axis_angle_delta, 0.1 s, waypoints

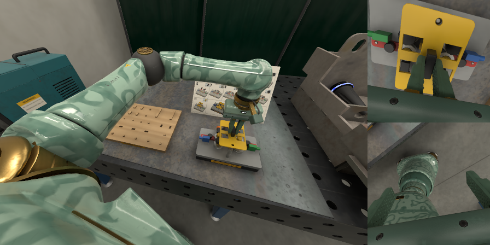R 335 -195 333, 0 0 -100, 0 -100 0, 110. L 517 73 147, 0 -1 -100, -36 93 -1, 13. Base. Head 35 44. Camera 145 47 498, 59 41 -70, 57 -82 0

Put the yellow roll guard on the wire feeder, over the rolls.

right position: -0.1 0.1 -0.1
left position: 0.0 0.0 -0.3; rotation: 0.75 -0.49 -0.44 0.3; gripper: 0.7
base: 0.0 0.0 0.0
head: -0.2 0.0
